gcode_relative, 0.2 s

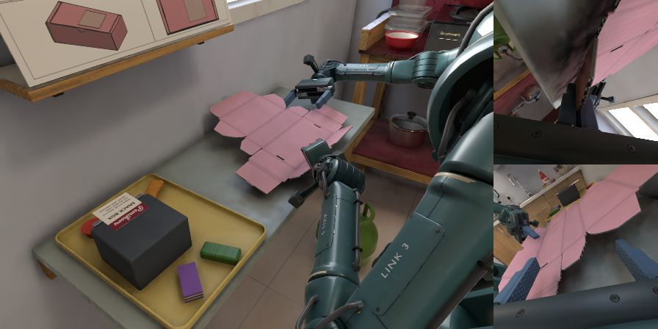R 539 -159 58, -12 98 -17, 96 7 -27, 108. L 371 45 39, 63 -66 -42, 58 4 81, 3. Base. Camera 68 621 475, 54 -61 -58, -76 -65 -2

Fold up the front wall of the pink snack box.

T1 G91 G1 X-0.8 Y22.6 Z-0.7
T2 G91 G1 X0.0 Y0.0 Z0.0 A0.0 B0.0 C0.0 S0.0
